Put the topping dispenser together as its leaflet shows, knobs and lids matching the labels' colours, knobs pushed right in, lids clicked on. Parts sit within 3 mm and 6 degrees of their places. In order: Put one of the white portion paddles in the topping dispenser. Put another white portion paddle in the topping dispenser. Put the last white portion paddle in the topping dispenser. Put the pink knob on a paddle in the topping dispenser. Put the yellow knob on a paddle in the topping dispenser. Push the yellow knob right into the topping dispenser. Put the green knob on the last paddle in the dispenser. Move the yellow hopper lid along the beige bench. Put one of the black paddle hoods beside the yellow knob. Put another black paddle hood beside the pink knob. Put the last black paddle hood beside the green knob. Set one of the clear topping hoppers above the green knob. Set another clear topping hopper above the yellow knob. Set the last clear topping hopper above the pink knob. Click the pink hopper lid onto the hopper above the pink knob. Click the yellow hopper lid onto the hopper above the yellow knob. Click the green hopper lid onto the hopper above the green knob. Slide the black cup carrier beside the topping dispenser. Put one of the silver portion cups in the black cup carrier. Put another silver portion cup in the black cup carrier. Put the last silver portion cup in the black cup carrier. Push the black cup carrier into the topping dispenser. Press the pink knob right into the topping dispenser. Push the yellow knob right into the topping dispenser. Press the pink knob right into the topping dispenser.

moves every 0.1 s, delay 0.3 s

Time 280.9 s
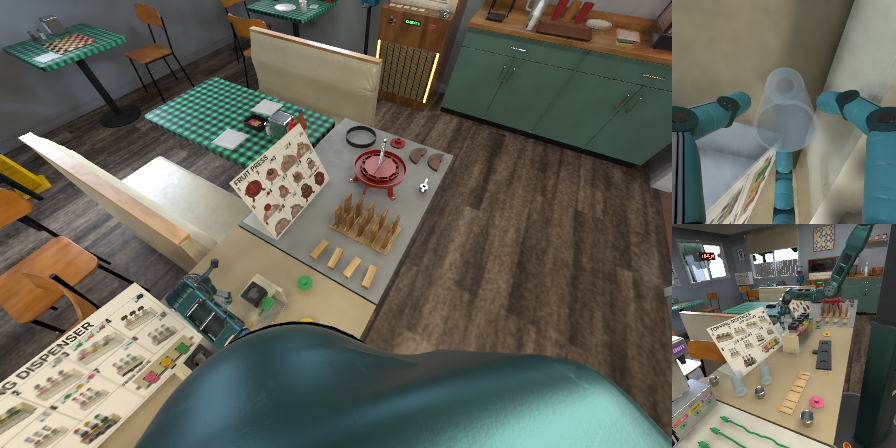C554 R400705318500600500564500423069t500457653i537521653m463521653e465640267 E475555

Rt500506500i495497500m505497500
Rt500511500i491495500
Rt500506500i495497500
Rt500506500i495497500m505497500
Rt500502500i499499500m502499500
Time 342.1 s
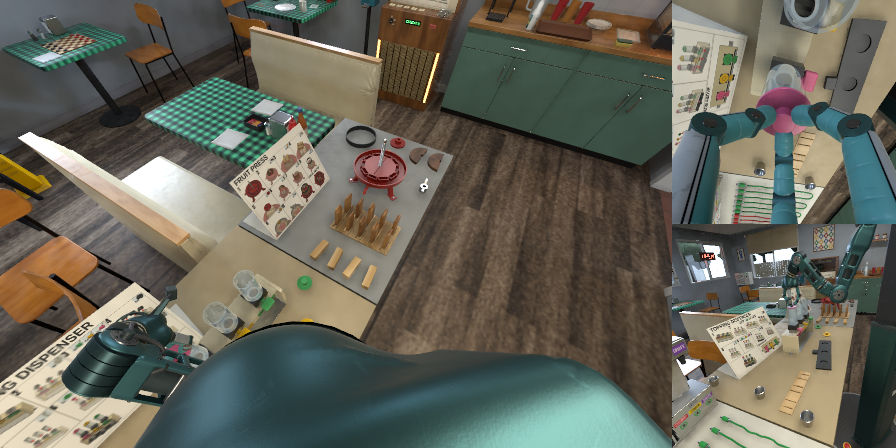C554 R410655277500600499568499427016t500483651i514508651m486508651e468643253 E475555

R501502500
hold
R500502500
hold
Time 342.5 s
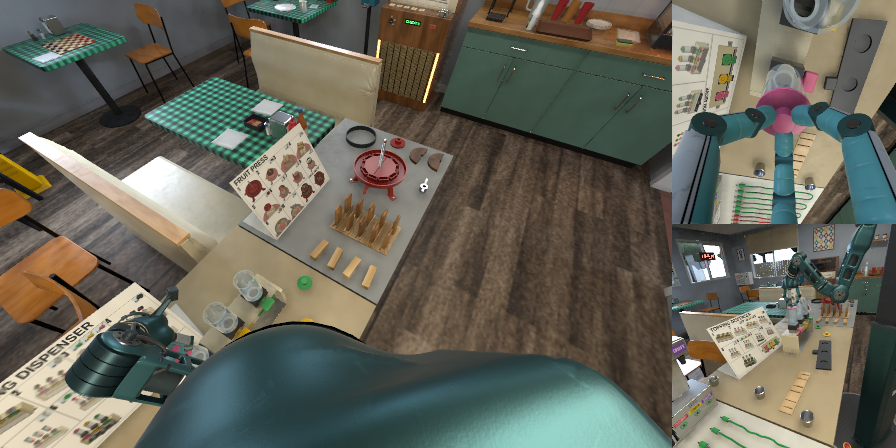C554 R410656277500600499568499427016t500483651i514508651m486508651e469643253 E475555

hold
Rt500508496i489493494m511493494
Rt500503499i496498498m504498498
Rt500499500i501500500m499500500
Rt500499500i501501500
Rt500498500i502501500m499501500
Rt500498500i502501500m498501500
Rt500494500i505503500m494503500
Rt500494500m494504500
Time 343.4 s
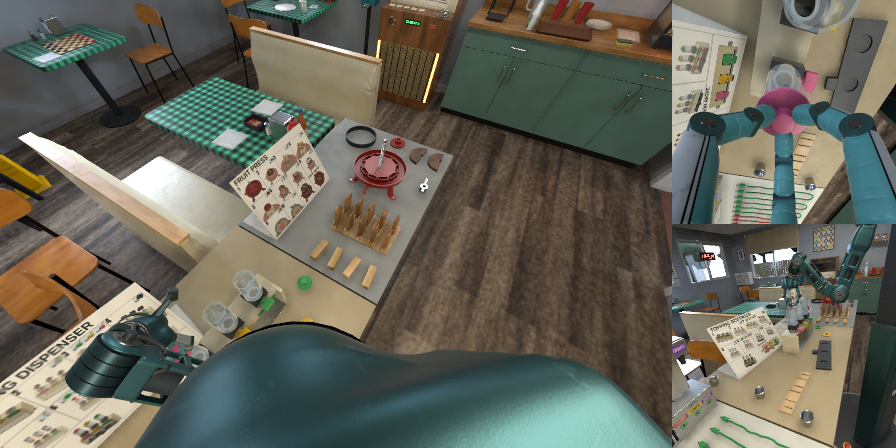C554 R410656277500600499568500427019t500482651i516509652m485509652e469643253 E475555

Rt500496501i504503501m495503501
Rt500498501
Ri502501501
hold
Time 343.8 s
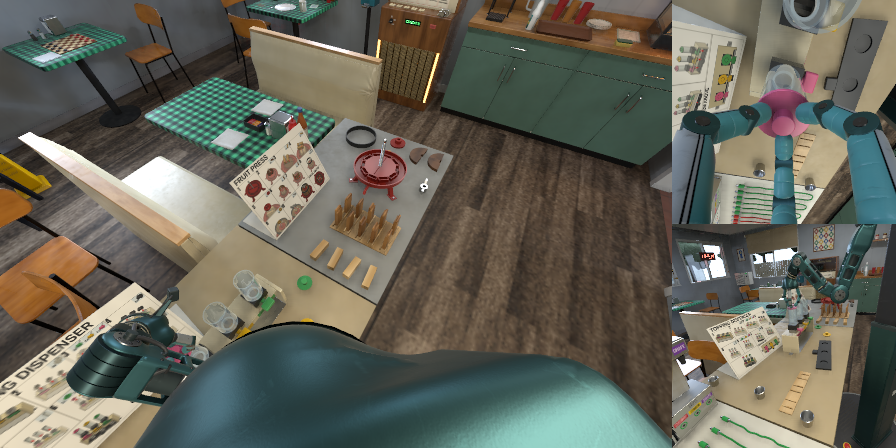C554 R410657277500600499568499427029t500476652i519511652m481511652e469644252 E475555

hold
R500498500
R500495500
R501490501
R502487503500501500500
R505486507501503501500
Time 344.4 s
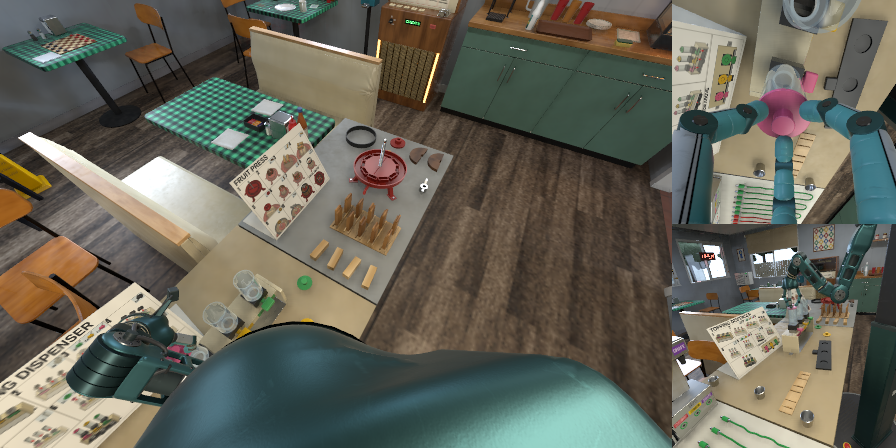C554 R410656277500600499568499427034t500475652i522513653m478513653e469643252 E475555

R509487511501506501500
R517491518501509501500
R524495524501511502500t500499500m499501500
R528500527501513502500
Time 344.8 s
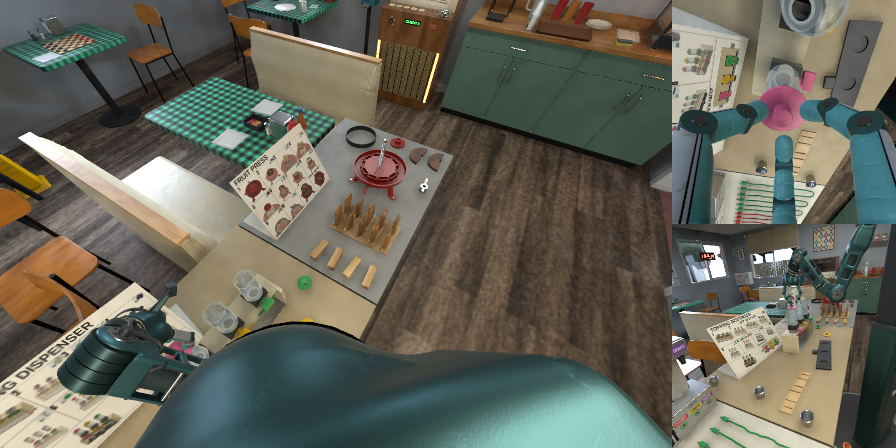C554 R412651279499600500566501425034t500475652i522513653m478513653e466642254 E475555

R531504528501514502500
R534507527501514502500
R535507526502515502500i501501500
R536509523502516501500
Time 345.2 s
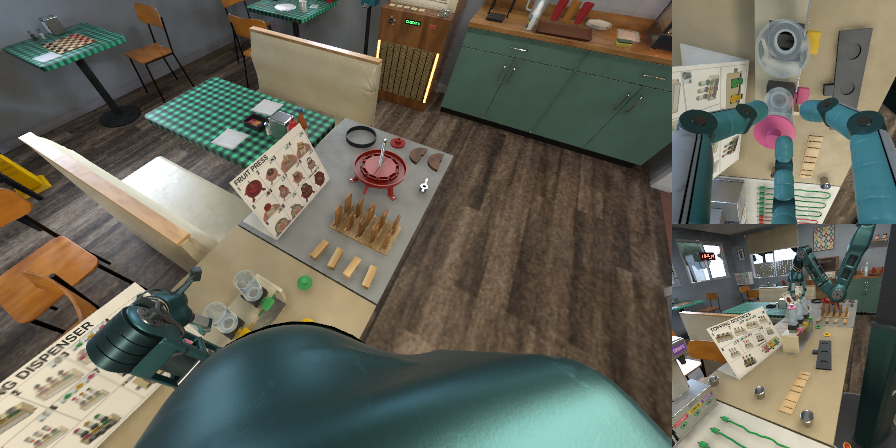C554 R420649288496600501554503416035t500474652i522513653m478513653e470643256 E475555

R537511521501516500500
R537513520501516499500
R536515519501516499500t500499500
R537519516500516499500
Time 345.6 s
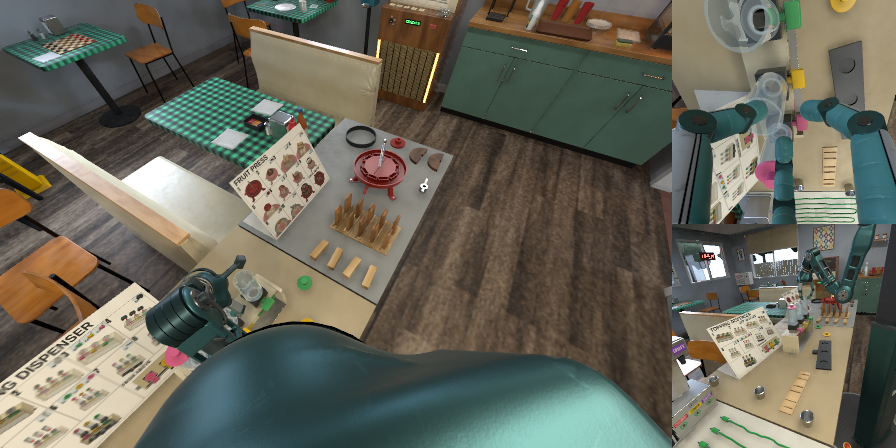C554 R435652299494600504533506406036t500474652i523513653m477513653e480646256 E475555

R537525512500515499500
R534534508500513499500
R531541504499512499500i501500500m499501500
R528546501499511499500
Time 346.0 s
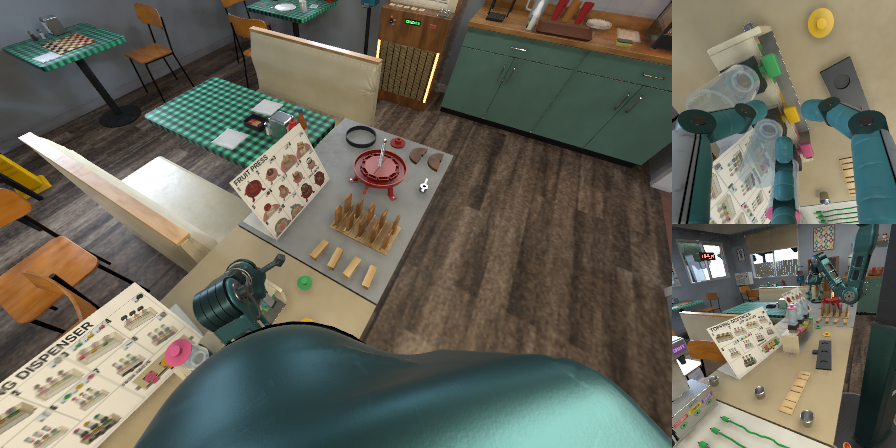C554 R451659307495600505510506401037t500473652i523513653m477513653e489647252 E475555

R525548500499510499500
R520548498499509499500
R516547497499507499500t500499500
R513545496499506499500
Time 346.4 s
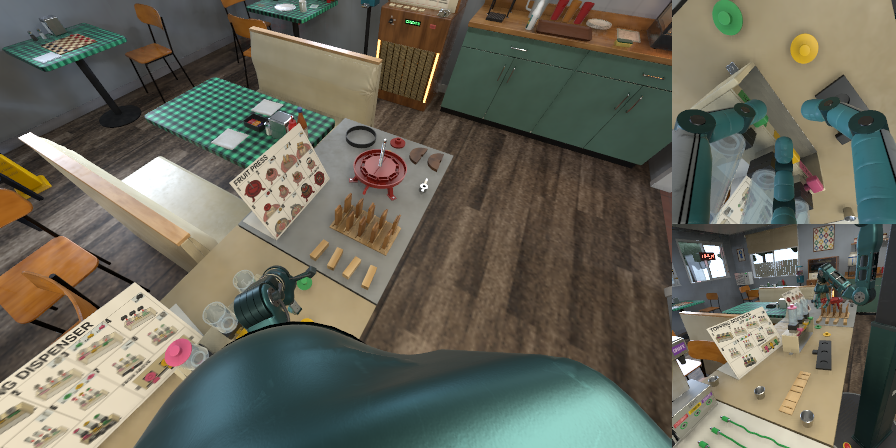C554 R465676309497600504492504400038t500473652i524514653m476514653e498647240 E475555

R511542496498505499500
R509538497499504499500
R507534498500503499500
R504526498500502499500
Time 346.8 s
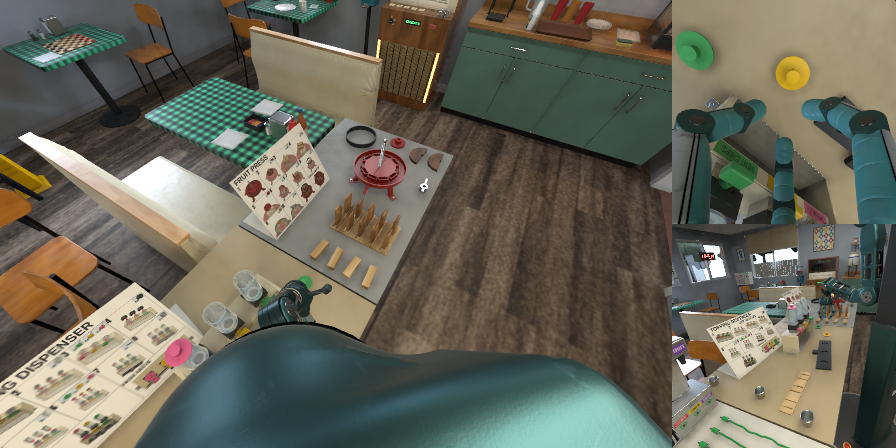C554 R472696308498600501480501402039t500472652i524514653m476514653e502646233 E475555

R502519499500502500500
R500513499
R501507499
hold
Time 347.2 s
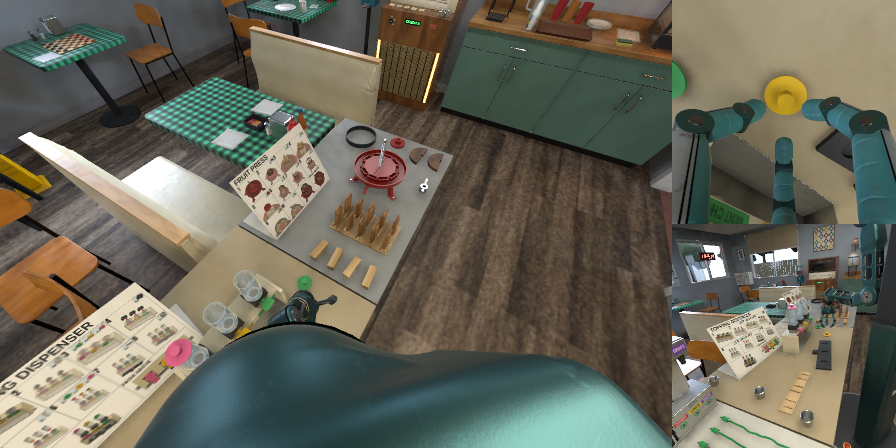C554 R476711307500600500476500403039t500472652i524514653m476514653e502646232 E475555

hold
R500500500
hold
hold
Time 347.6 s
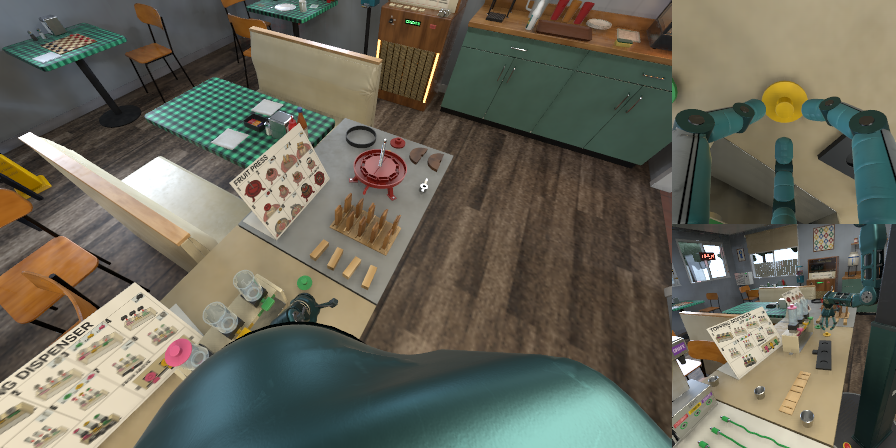C554 R476714307499600500474500403039t500472652i524514653m476514653e502646232 E475555

R499503500
R498507499
R498511499
R498514499t500501500i499499500m501499500
R498514499m501500500
R497512499
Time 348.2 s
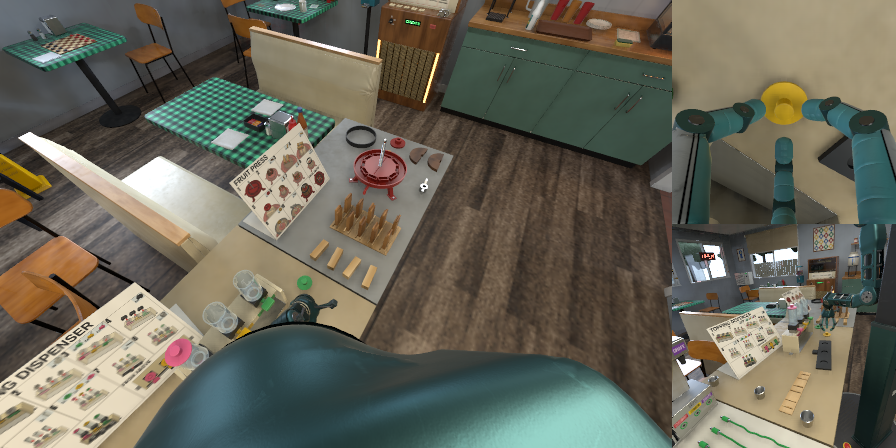C554 R475716306500600500474500403039t500472652i524514653m476514653e502646232 E475555

R498509499t500501500
R499507499
hold
R500501500
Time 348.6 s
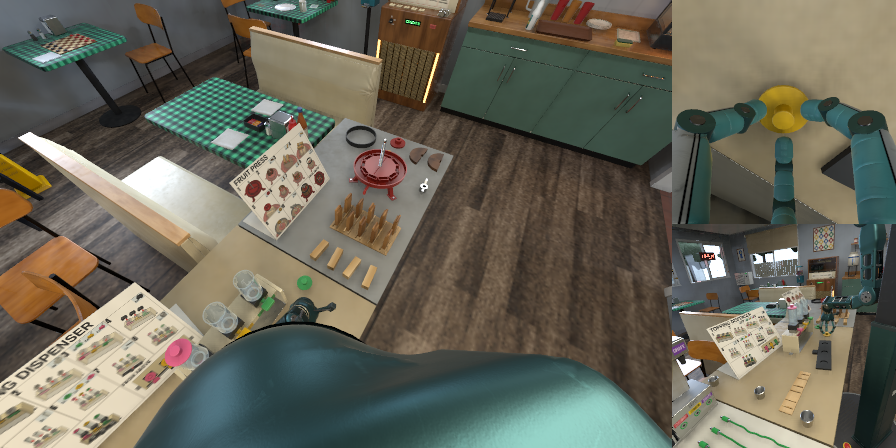C554 R474722306500600500475500403037t500473652i523513653m477513653e501646234 E475555

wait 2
Rt500505500i495497500m505497500
Rt500511500i490494500m510494500
Rt500512500i490494500m511494500
Rt500504499i495497498m505497498
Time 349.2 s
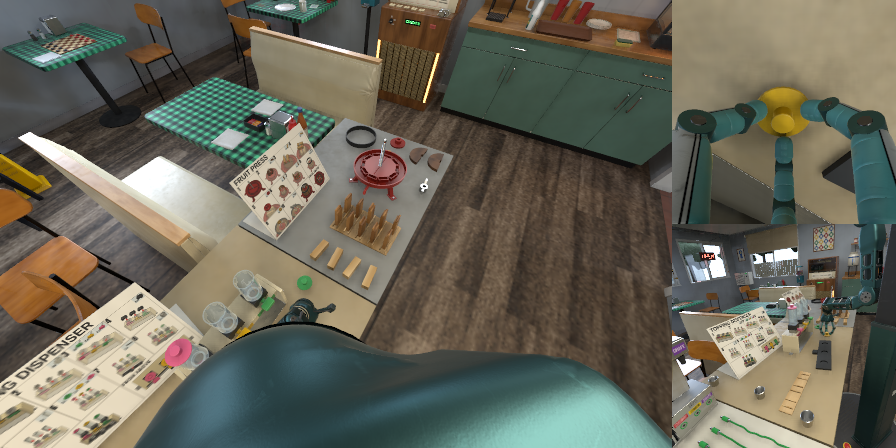C554 R474723306499600500474500403036t500474652i523513653m477513653e501646234 E475555

Rt500508496i489494494m510494494
Rt500512493i483490489m515491490
Ri484491491
hold
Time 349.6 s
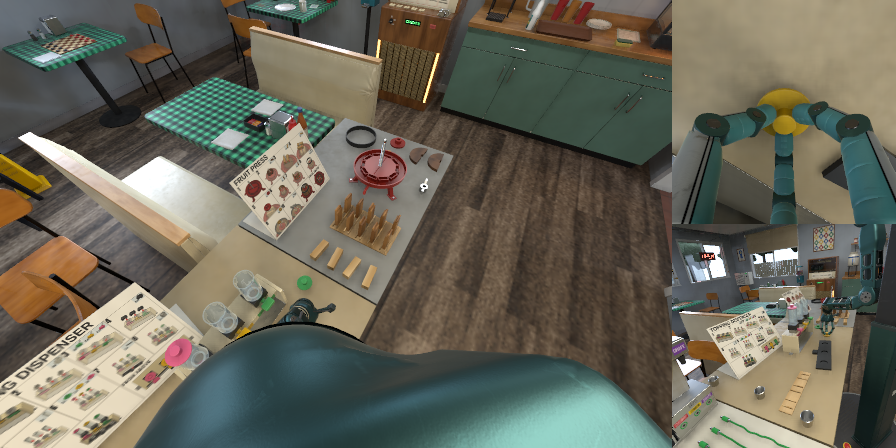C554 R474723306499600500474500403019t500482653i516509653m485509653e501646234 E475555

Rm514492493
hold
hold
R500496500
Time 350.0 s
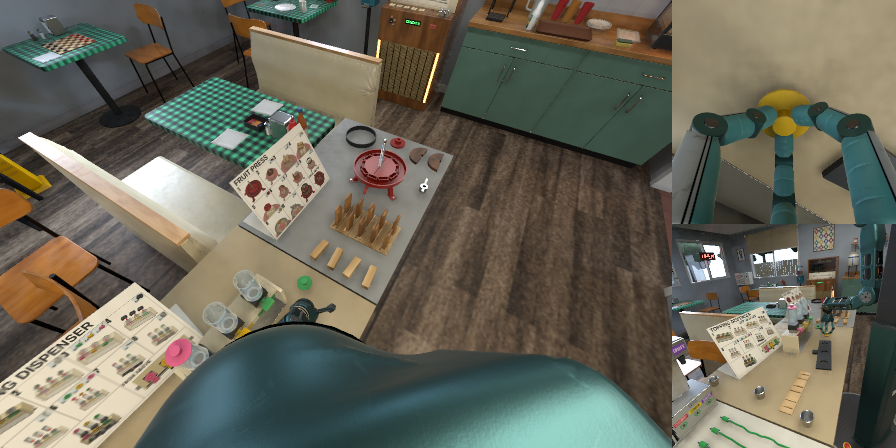C554 R474723306499600500475500403016t500484651i514508652m486508651e501646234 E475555

R500491500
R499484500
R498476501
R497465503500499500500
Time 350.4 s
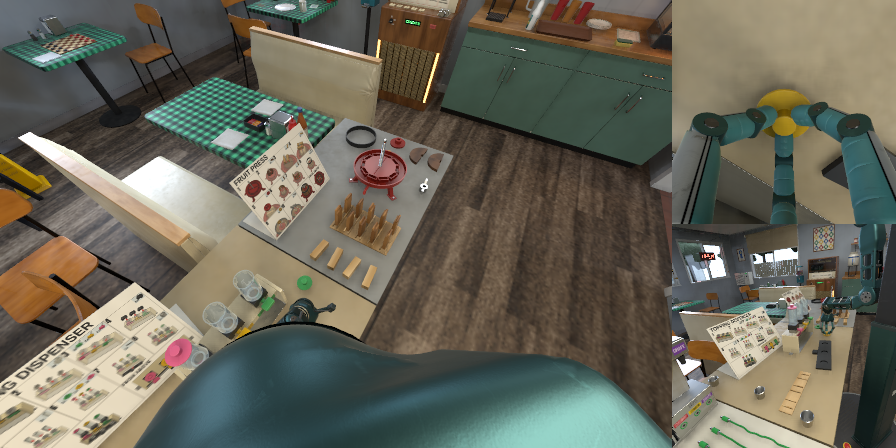C554 R474722306500600500475500403016t500484651i514508652m486508651e501646234 E475555

R496457505500498500500
R495451507501496500500
R493448510501496500500
R491449511501495500500
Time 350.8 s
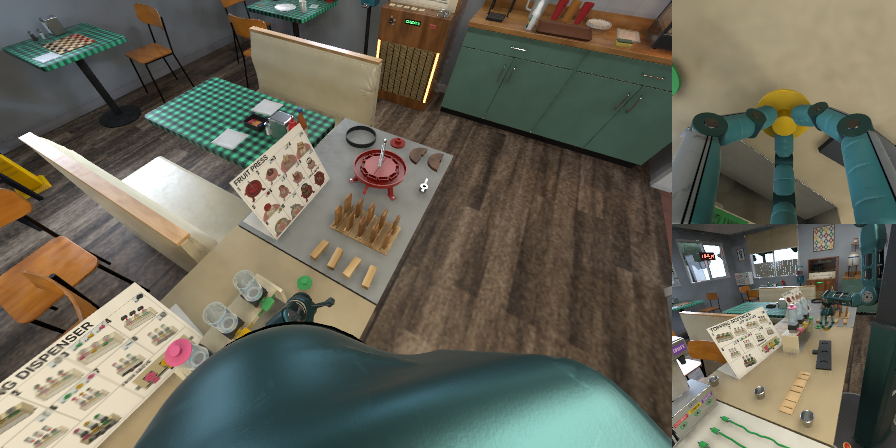C554 R473710307499600501475500403016t500484651i514508652m486508651e502646233 E475555

R488450511501495500500
R486451509501494500500
R484451508501494500500
R482453506501493501500
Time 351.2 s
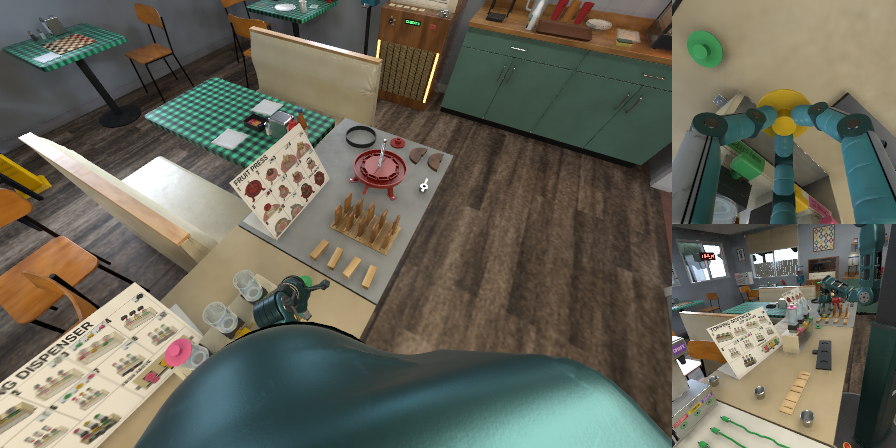C554 R469685311499600503483503402016t500484651i514508652m486508651e499647238 E475555

R481456505500493501500
R479461502500492500500
R477466499500491500500
R475475495500490500500
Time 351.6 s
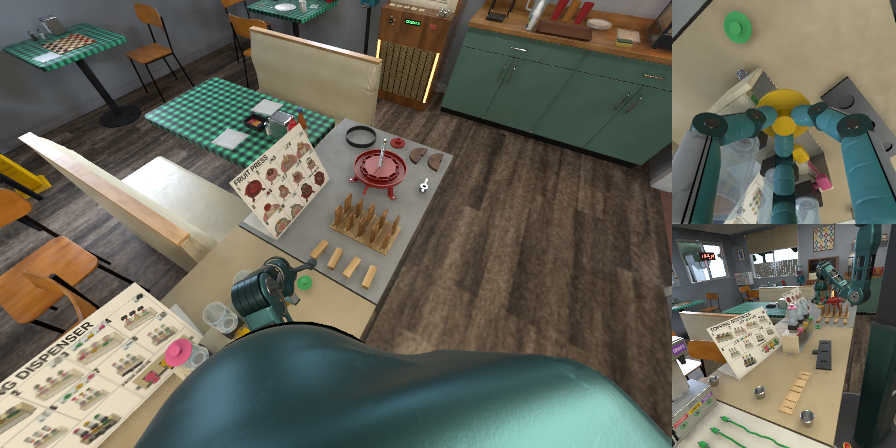C554 R463667314498600505491505400016t500484651i514508652m486508651e494648247 E475555

R474482493499489500500
R472488490499488500500i485490492
R470492488499488501500i485490492
R470495488499488501500i486490492
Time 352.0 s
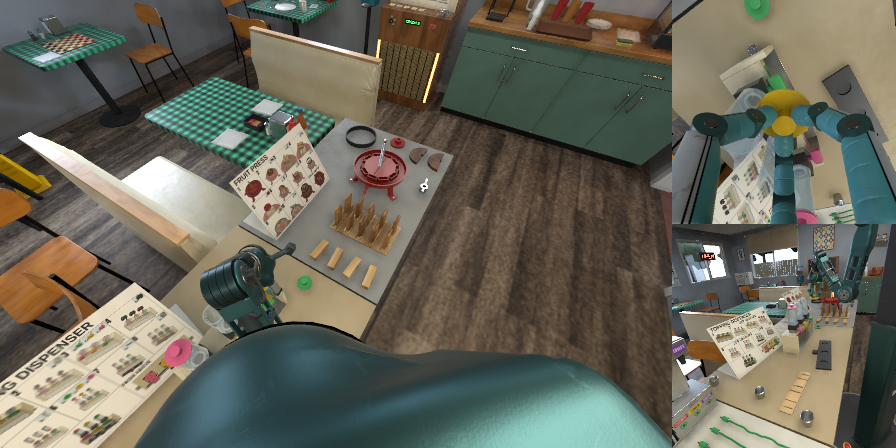C554 R453654313498600505505505400016t500484651i514508652m486508651e485646258 E475555

R472496489499489500500i486490492
R475497490499490499500i486490492
R476499490499491499500i486490492
R479502490499492499500i486490492
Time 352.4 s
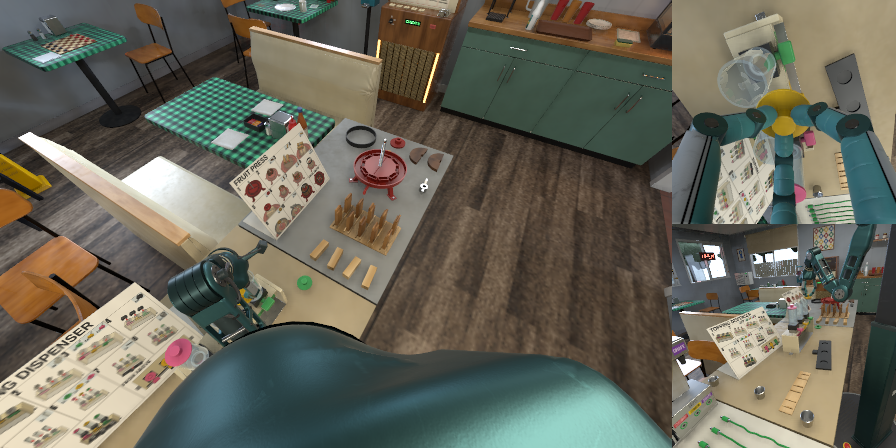C554 R440651308497600503523504403016t500484651i514508652m486508651e478645261 E475555

R481503490500493499500i486490492
R484503491500495499500i486490492
R487504492500496499500i486490492
R491504494500497500500i486490492m513492493
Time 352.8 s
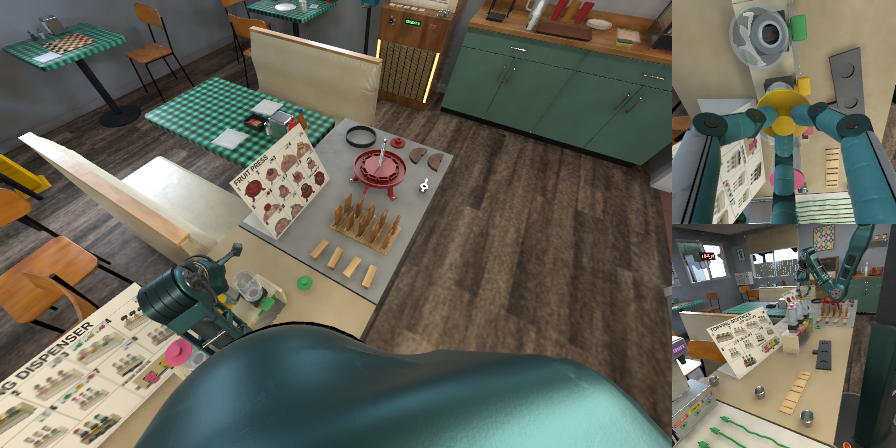C554 R430651303499600502536502407016t500484651i514508652m486508651e473643261 E475555

R494505495499498500500i486489491m513492493
R496505497499498500500i486489491m513492493
R497504498i486489491m513492493
R498503499i486489492m513492493
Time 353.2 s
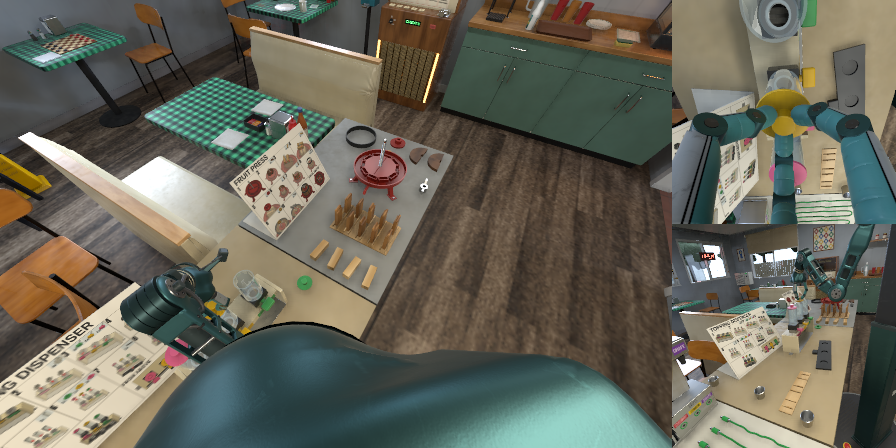C554 R425652300500600502541502409016t500484651i514508652m486508651e471643260 E475555

R499502499500500499500i486489492m513492493
Ri486489492m513492493
Ri486489491m513492493
Ri486489491m513491493
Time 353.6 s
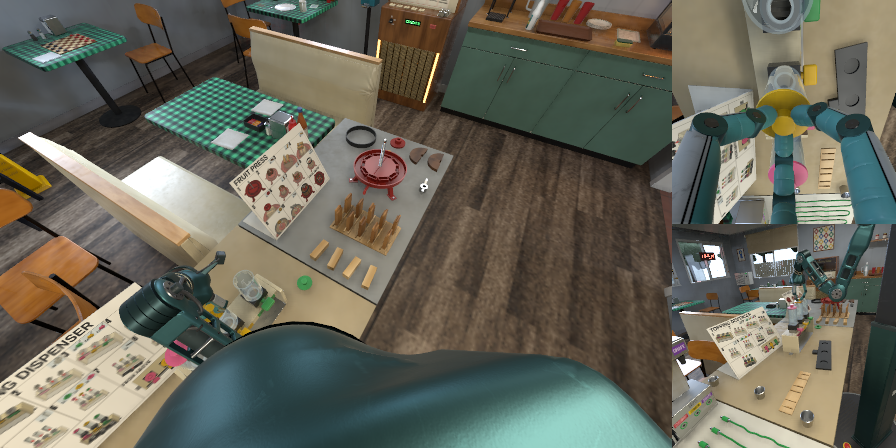C554 R424654299500600501542501409016t500484651i514508652m486508651e471643259 E475555

Ri486489491
Ri486489491m513491493
Ri486489491m513491493
R500500499i486489491
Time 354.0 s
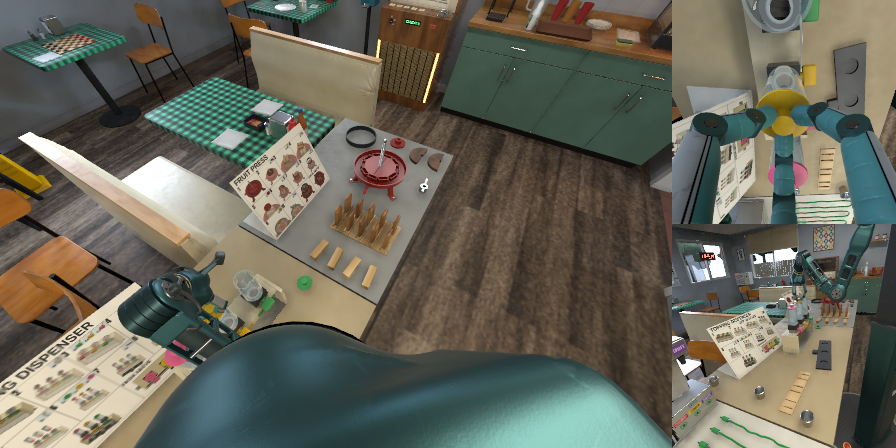C554 R424654299501600501542501409016t500484651i514508652m486508652e471643259 E475555

R500501499i486489491m513491492
R500501499499500500500i486489491m513491492
R500501499i486489491m513491492
R500501499i486489491m513491493
R500502500i486489491m513491493
